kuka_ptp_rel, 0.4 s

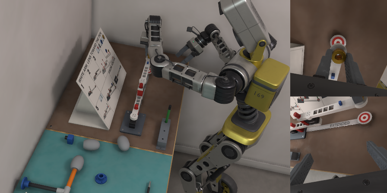R joints 25 21 -24 136 -132 96 -155, 383 -46 1009, 40 60 -69, 60 -74 -29, 108. L joints 84 6 -77 62 80 -92 -12, 538 -7 984, 4 -9 -99, -91 -40 0, 26. Torso joints 427. Base. Camera -270 1448 2219, 35 -64 -68, -82 -56 10

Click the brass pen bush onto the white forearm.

L: PTP_REL {A1 -0.51, A2 -0.29, A3 -0.21, A4 -0.63, A5 -0.39, A6 0.56, A7 -0.36}
L: GRIP(0.0)
